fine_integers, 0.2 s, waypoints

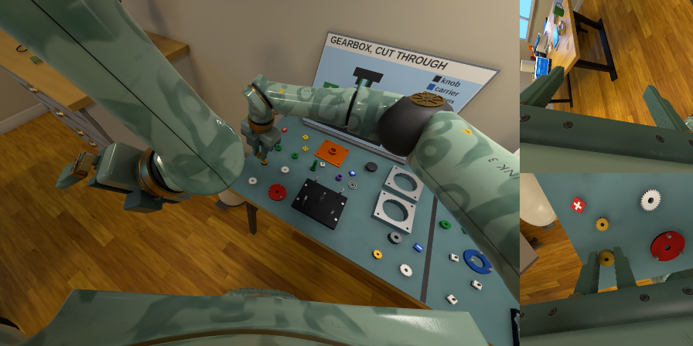R 545 22 849, 1 2 -100, -59 -81 -2, 21. L 291 242 1047, 3 85 -53, 20 -52 -83, 110. Base. Camera 158 4 1311, 56 3 -83, 5 -100 0
54550,2201,84879,-29657,9659,-121,2066,29079,24248,104670,-21196,-1976,-1497,11000,0,0,0

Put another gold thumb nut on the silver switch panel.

52589,-1755,87755,-30280,7778,9,0,29065,24203,104683,-21196,-1975,-1501,11000,4,4,1
